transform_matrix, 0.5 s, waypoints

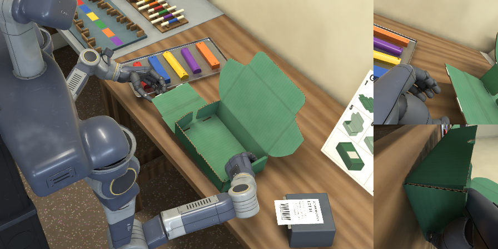R 512 -145 24, 73 15 -67, -4 98 19, 3, tips 15 37 123, 18 55 123, 5 55 124, -12 55 121, -28 55 109. L 446 255 65, 16 -86 -49, -98 -18 0, 40, tips 15 -20 124, 21 -74 125, 4 -74 125, -12 -75 122, -27 -77 110. Base. Camera -173 -942 1259, 37 61 -70, 84 -54 -3
right matrix: -0.684 -0.037 0.729 0.512 0.112 0.982 0.155 -0.145 -0.721 0.187 -0.667 0.024; gripper: 0.003; thumb: 0.015 0.037 0.123; index: 0.018 0.055 0.123; middle: 0.005 0.055 0.124; ring: -0.012 0.055 0.121; little: -0.028 0.055 0.109
left matrix: 0.085 -0.984 0.158 0.446 -0.485 -0.180 -0.856 0.255 0.870 -0.004 -0.492 0.065; gripper: 0.040; thumb: 0.015 -0.020 0.124; index: 0.021 -0.074 0.125; middle: 0.004 -0.074 0.125; ring: -0.012 -0.075 0.122; little: -0.027 -0.077 0.110
base: 0.000 0.000 0.000

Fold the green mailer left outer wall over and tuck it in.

right matrix: -0.669 -0.043 0.742 0.511 0.112 0.981 0.158 -0.142 -0.735 0.188 -0.652 0.013; gripper: 0.000; thumb: 0.020 0.074 0.103; index: 0.019 0.040 0.117; middle: 0.005 0.045 0.119; ring: -0.012 0.051 0.120; little: -0.027 0.054 0.109
left matrix: 0.086 -0.984 0.157 0.448 -0.485 -0.179 -0.856 0.225 0.870 -0.003 -0.492 0.068; gripper: 0.039; thumb: 0.015 -0.019 0.124; middle: 0.004 -0.074 0.126
